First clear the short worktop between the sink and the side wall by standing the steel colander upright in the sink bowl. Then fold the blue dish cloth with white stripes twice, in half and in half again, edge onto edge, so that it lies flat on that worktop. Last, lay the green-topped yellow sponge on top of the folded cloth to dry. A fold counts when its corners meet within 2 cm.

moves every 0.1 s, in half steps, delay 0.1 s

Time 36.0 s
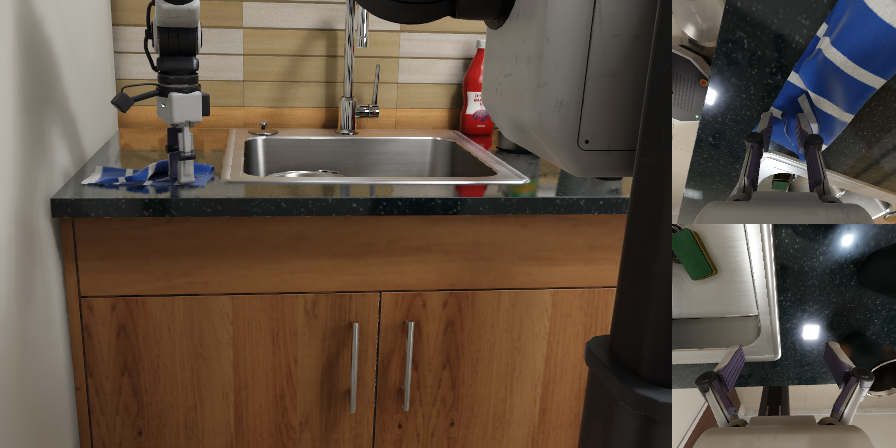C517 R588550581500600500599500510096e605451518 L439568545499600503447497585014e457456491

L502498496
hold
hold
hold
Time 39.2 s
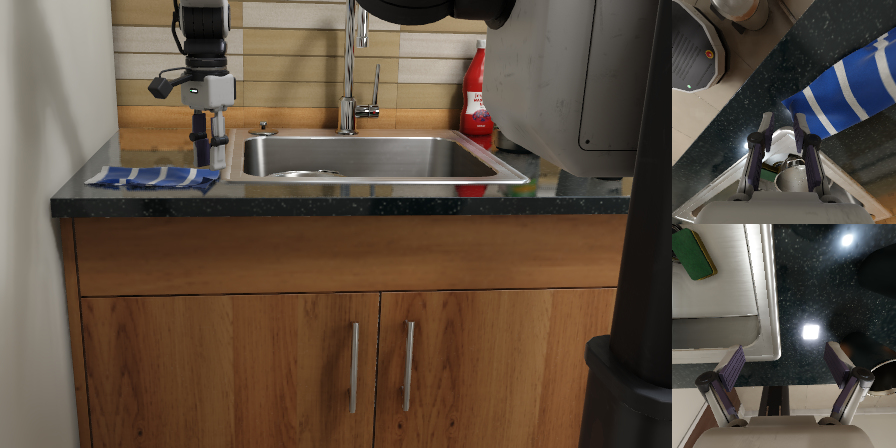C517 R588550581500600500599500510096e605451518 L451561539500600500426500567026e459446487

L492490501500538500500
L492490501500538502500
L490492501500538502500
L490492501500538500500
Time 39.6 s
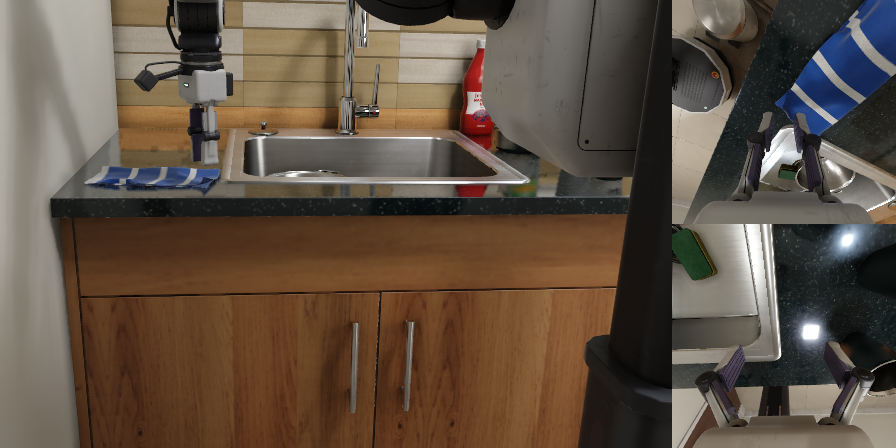C517 R588550581500600500599500510096e605451518 L449559540500600500446500584026e458446486

L488492501500538500500
L488492503500540500500
L488492503500540500500
L490492501500538500500
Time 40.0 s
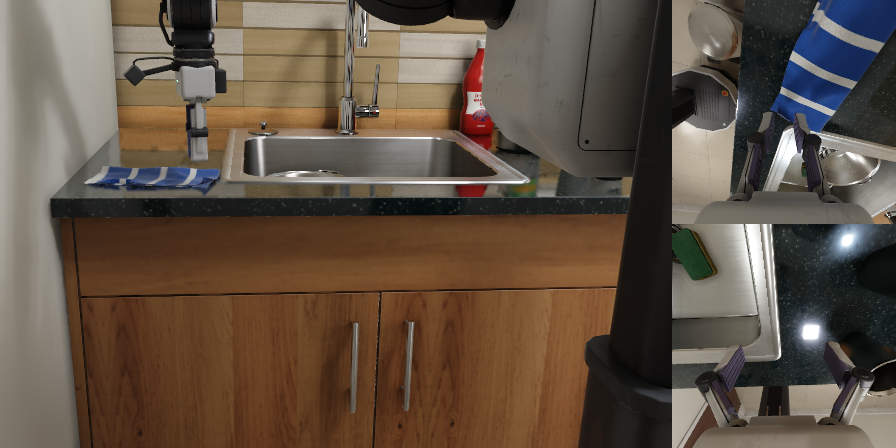C517 R588550581500600500599500510096e605451518 L446558541500600500475500597026e457446486

L490492501500538502500
L490492503500538502500
L490492503500538500500
L490492501500538500500
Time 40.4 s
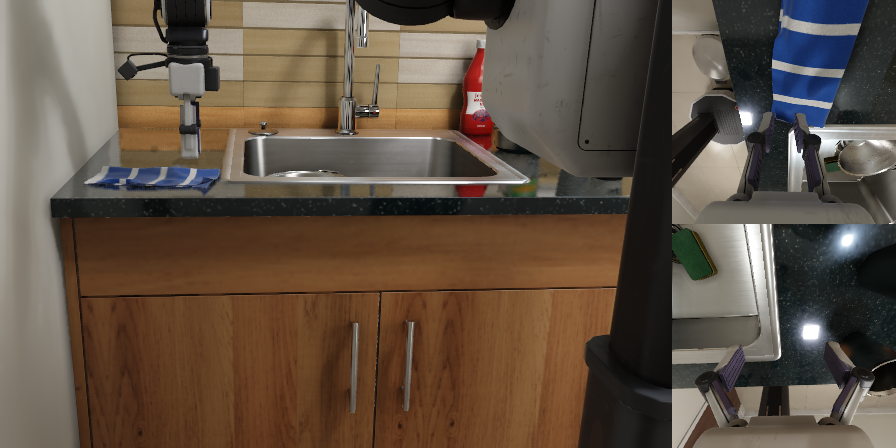C517 R588550581500600500599500510096e605451518 L443557542500600499502501600026e457447486

L488492501502538500500
L488492501502538500500
L488492503500538500500
L490492503500538502500
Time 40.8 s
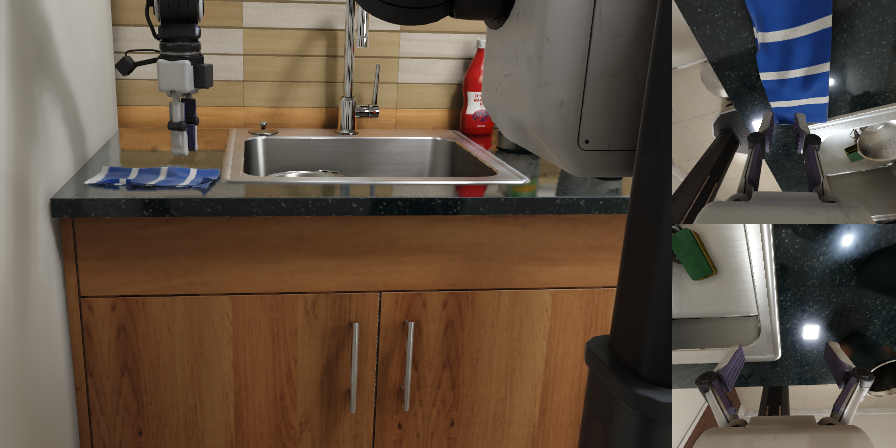C517 R588550581500600500599500510096e605451518 L441556542500600500525500597026e456447485

L490492503500538502500
L490492501500538500500
L488492501500538500500
L488492501500540500500
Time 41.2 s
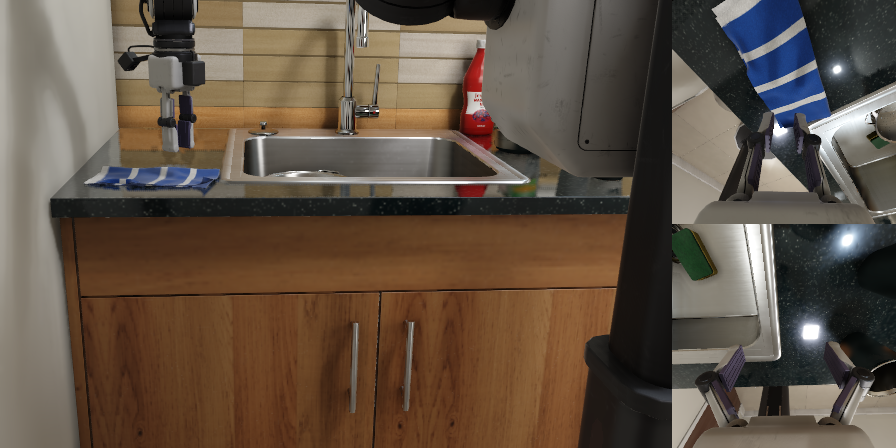C517 R588550581500600500599500510096e605451518 L438555544500600500553500585026e455448485

L490492501500538500500
L490492501500538500500
L490492503502538502500
L490492503502538502500
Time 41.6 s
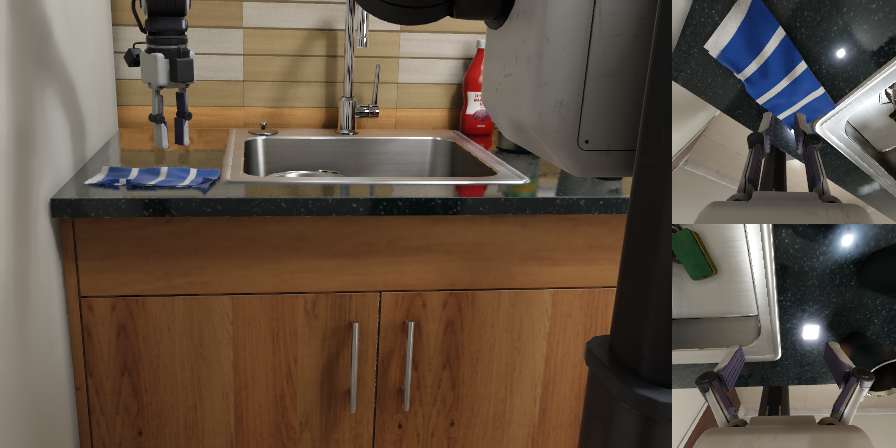C517 R588550581500600500599500510096e605451518 L435554544500600500574500567026e455449485

L490492501500538500500
L488492501500538500500
L488492503500538500500
L490492501500538502500
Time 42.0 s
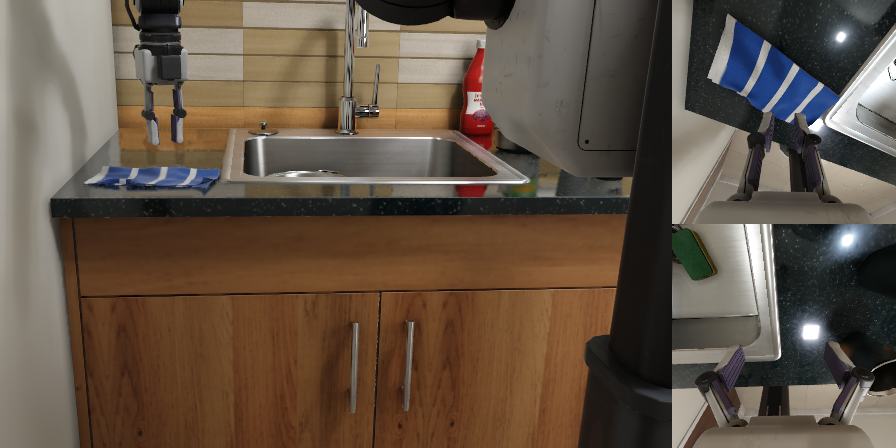C517 R588550581500600500599500510096e605451518 L432553546500600500590500544026e454450485

L490490501500538502500
L490490503502538500500
L488492503500538500500
L488492501500538500500
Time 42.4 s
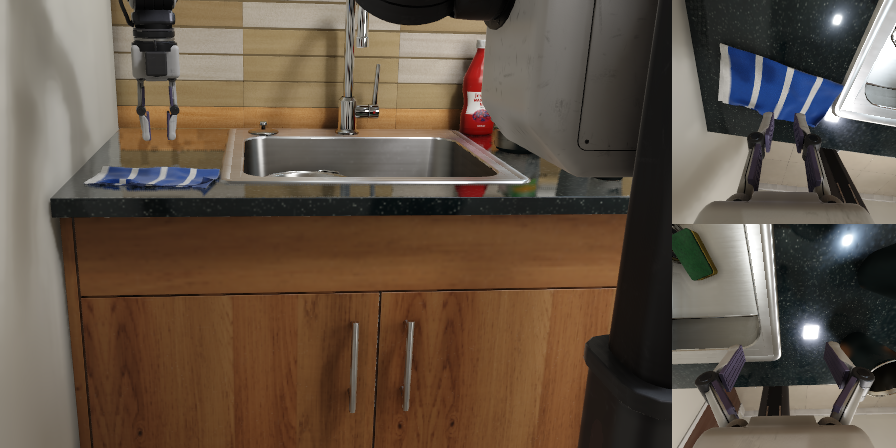C517 R588550581500600500599500510096e605451518 L429551547500600500598500518026e454451486

L490492501500538500500
L492494499502530500500
L498496498500516502500
hold
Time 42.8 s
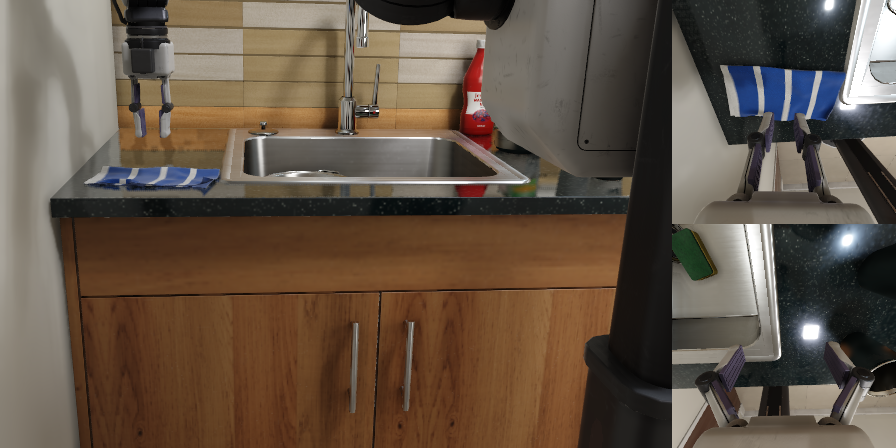C517 R588550581500600500599500510096e605451518 L427551547500600500600500498026e454452486

hold
hold
L517510493500512500474
L533522491500524500500
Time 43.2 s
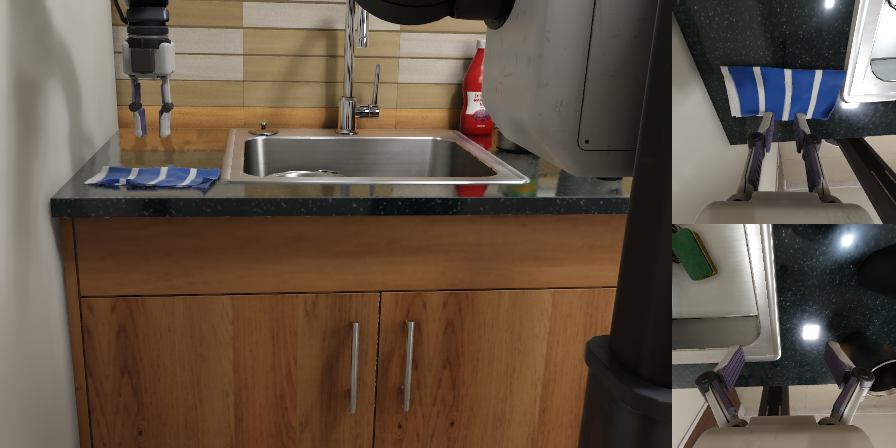C517 R588550581500600500599500510096e605451518 L428551547500600500600500495025e454452486

L543530489502532500500
L545530488502534500500
L545530488500536500500
L545530488500536500500
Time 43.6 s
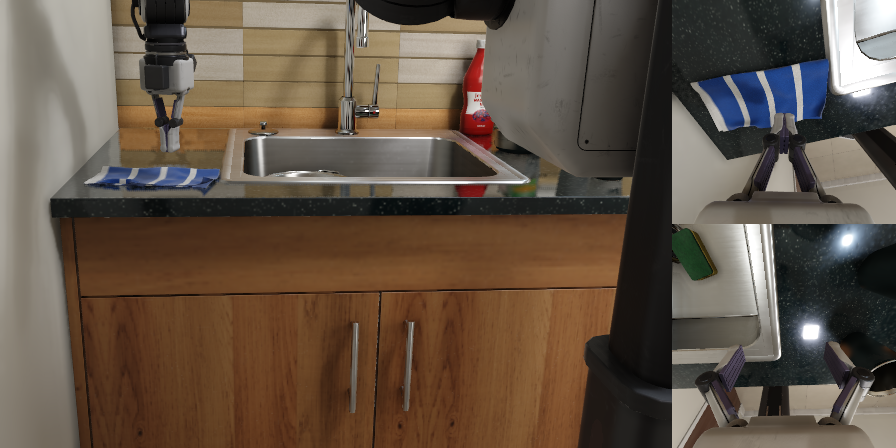C517 R588550581500600500599500510096e605451518 L437558545500600500596500471000e456451488

L543532487500534500500
L541530487500530500500
L533524487500520498500
L525518488500510498500
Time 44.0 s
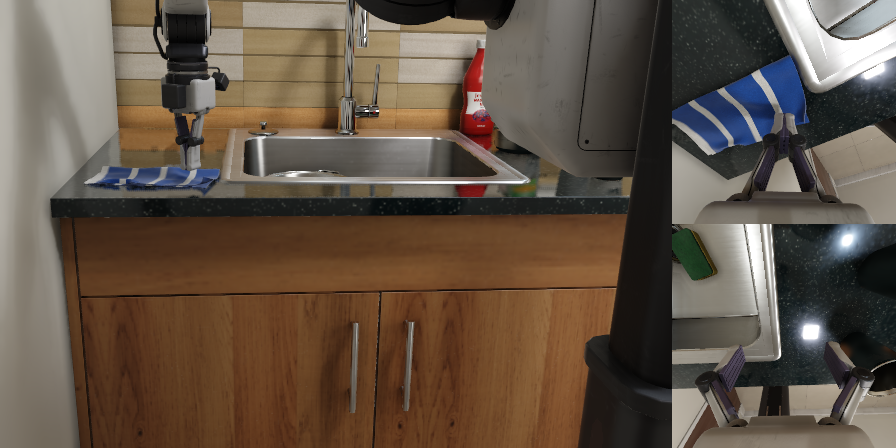C517 R588550581500600500599500510096e605451518 L444564543499600500588500453000e458452490

L517514487
L515512485
L515508487
L515504487
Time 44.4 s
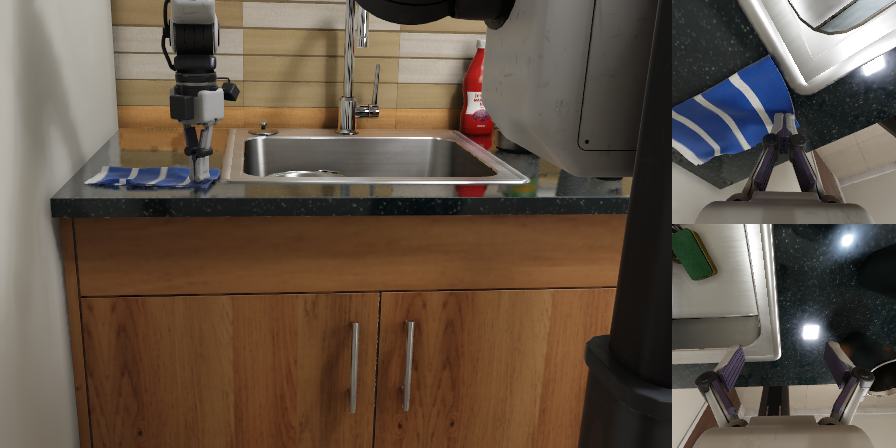C517 R588550581500600500599500510096e605451518 L447568541500600500587500451000e459452491

L513504489
L509506493
hold
L502498496
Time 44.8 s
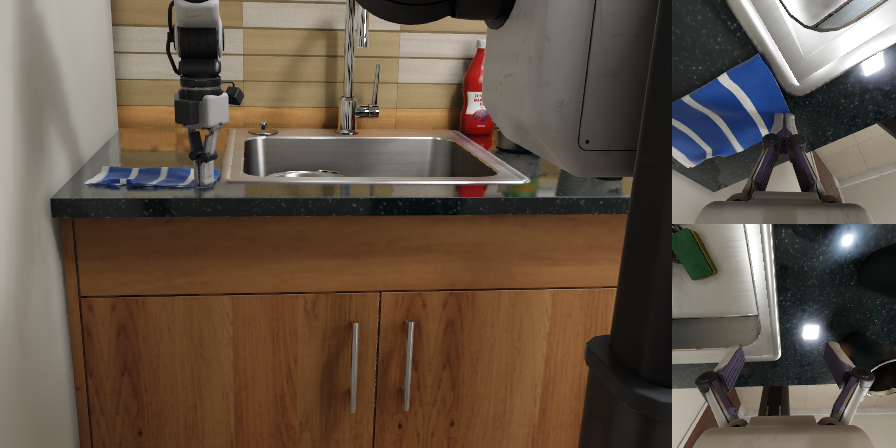C517 R588550581500600500599500510096e605451518 L449569540500600500587500451000e459452491

L498482498
L492462499
L488448499
L488450499
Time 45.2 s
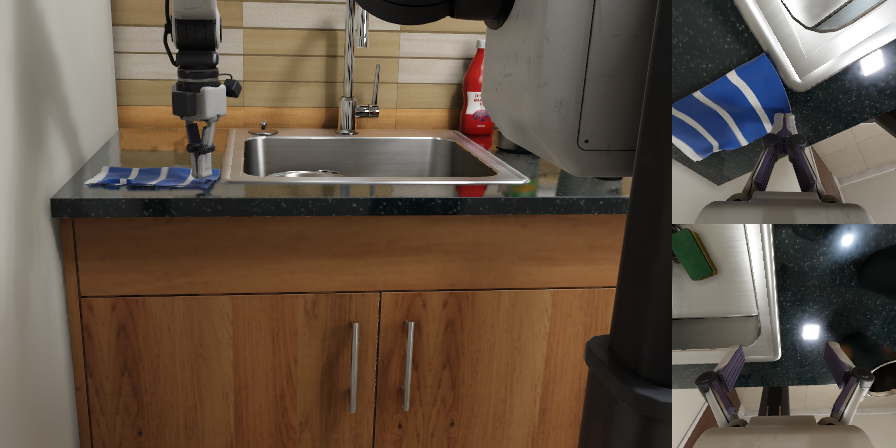C517 R588551581500600500599500510096e605451518 L447563540500600500587500451000e458449488

L494468498
hold
hold
hold
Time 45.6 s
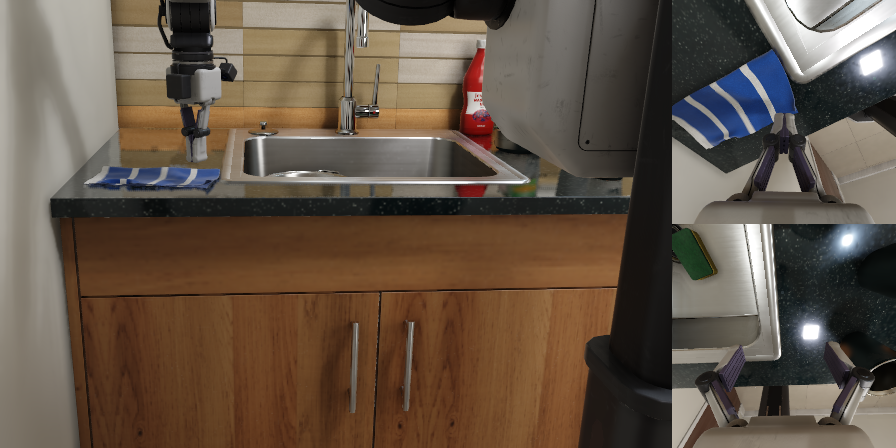C517 R588550581500600500599500510096e605451518 L446559540501600500587500451000e457447486

hold
L484498505500488500540
L465498511500474500500
L453500514500466500500
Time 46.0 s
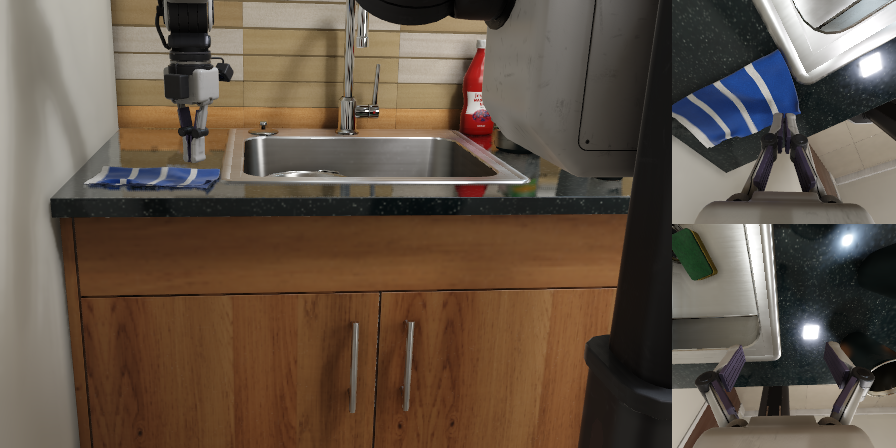C517 R588550581500600500599500510096e605451518 L443559542501600500591499459021e456449487

L451502514502466502500
L451502516502466502500
L451500516500464502500
L455502514500466502500
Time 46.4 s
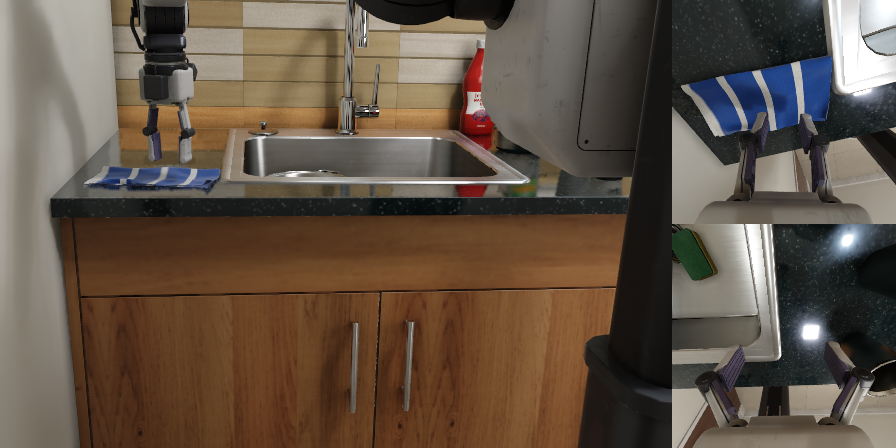C517 R588550581500600500599500510096e605451518 L432560545500600500598500482040e455455488

L461508513500470502500
L475522506500480500500
L488534501
L498532498
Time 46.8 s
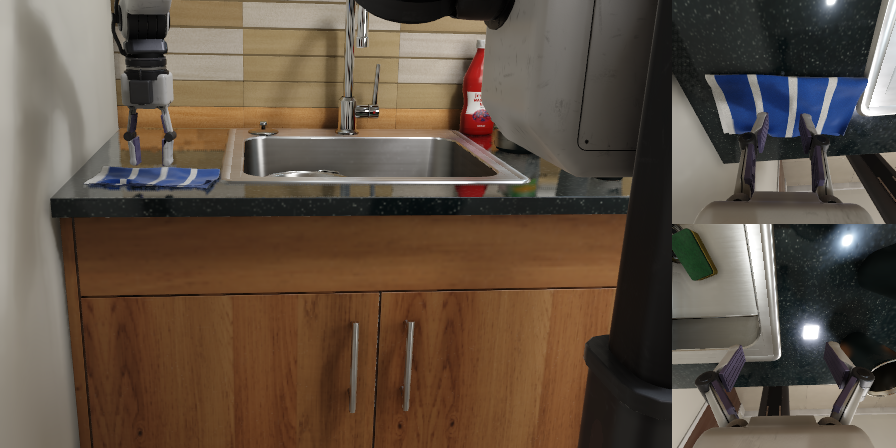C517 R588550581500600500599500510096e605451518 L426565548501600499600499497040e454462491

L502524498
L504518498
L504516496
L502510496
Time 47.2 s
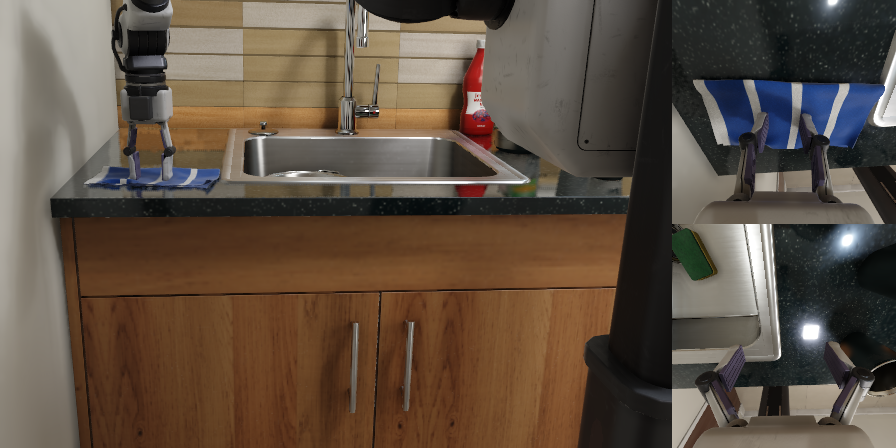C517 R588550581500600500599500510096e605451518 L426569548500600500600500497040e455464493

L502510496
L502510496500500500500
hold
hold
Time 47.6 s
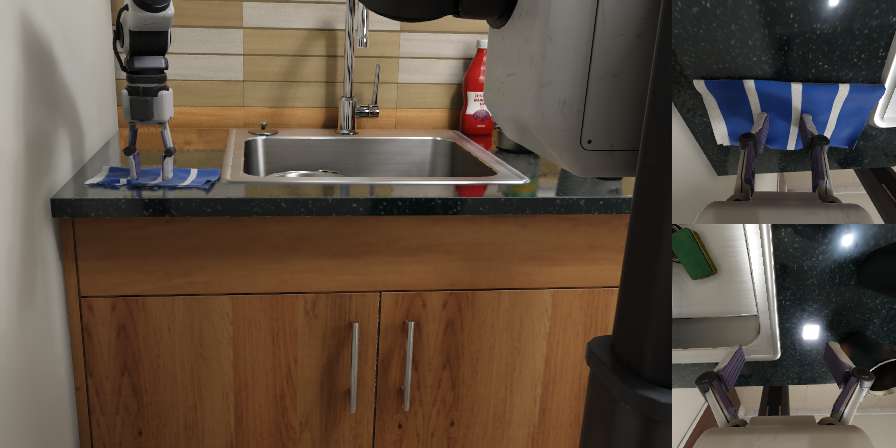C517 R588550581500600500599500510096e605452518 L426569548500600500600500497040e455465493

L502510496500500500490
L502510496500500500490
L502510496500500500490
L500510496498500500490
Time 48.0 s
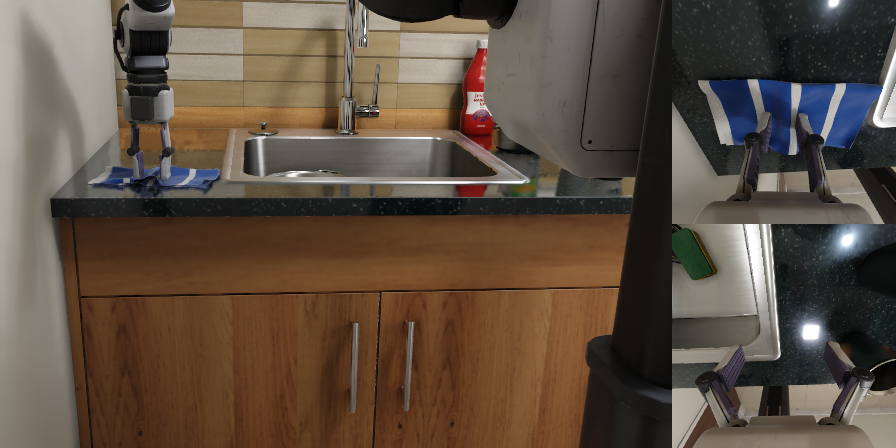C517 R588550581500600500599500510096e605452518 L426569548500600501600500497030e455464493

L500512496498500500490
L500512496500500500490
L500512494500500500490
L500510494500500500494
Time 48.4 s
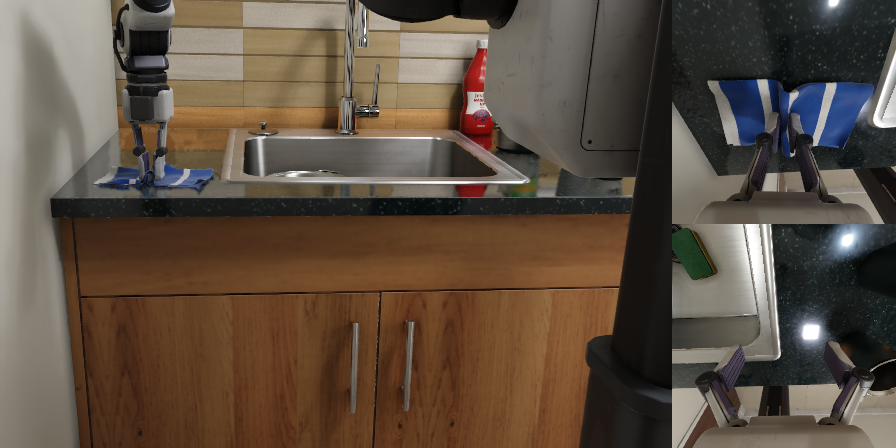C517 R588550581500600500599500510096e605452518 L426569548500600501600500497011e455465493

L502510494500500500495
L502510496
hold
hold
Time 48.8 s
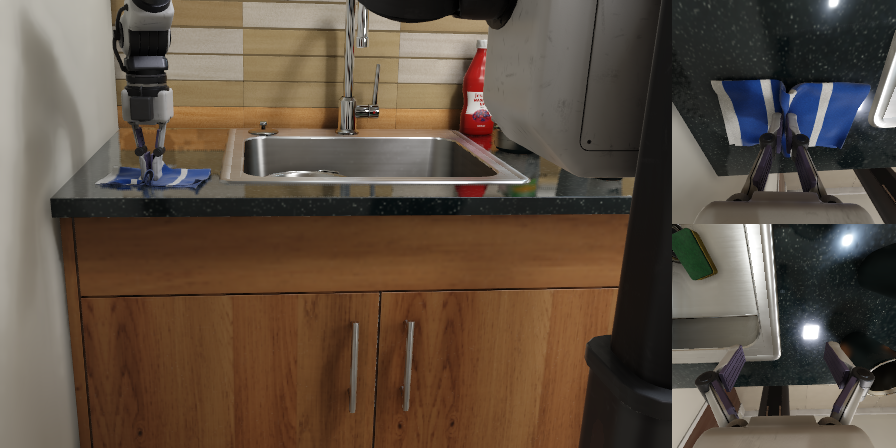C517 R588550581500600500599500510096e605452518 L426569548500600501600500497004e455465493

hold
hold
hold
hold
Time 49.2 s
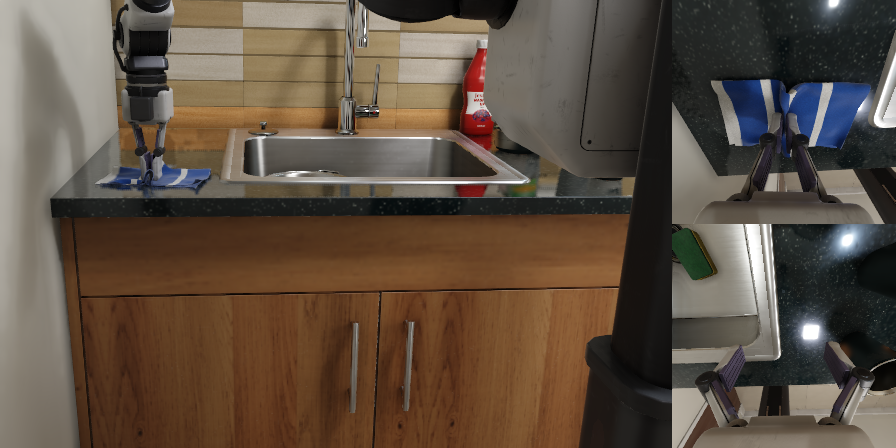C517 R588550581500600500599500510096e605452518 L426569548500600501600500497004e455465493

hold
hold
hold
hold
